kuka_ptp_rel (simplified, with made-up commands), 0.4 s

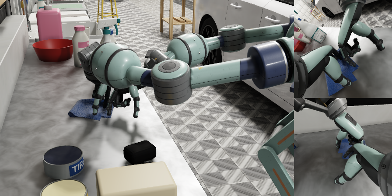R joints 79 -11 -92 56 -116 40 -107, 594 281 917, -18 53 -83, 97 25 -5, 54, tips 15 0 124, 15 94 125, 7 44 74, -10 40 66. L joints 75 40 -68 59 94 -73 -60, 675 298 925, 8 19 -98, -31 94 15, 53, tips 15 0 124, 15 -92 126, 6 -44 74, -10 -40 66. Torso joints 394. Camera -75 1180 1419, 50 -78 -37, -85 -53 -1

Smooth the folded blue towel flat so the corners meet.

R: PTP_REL {A1 -0.02, A2 -0.02, A3 0.02, A4 -0.13, A5 0.11, A6 -0.04, A7 -0.15}
R: GRIP(52.1)
L: PTP_REL {A1 1.55, A2 -0.75, A3 -3.42, A4 -0.56, A5 1.90, A6 1.63, A7 0.47}
L: GRIP(53.6)
L: SET_index({index_x -0.3, index_y -1.0, index_z 0.0})
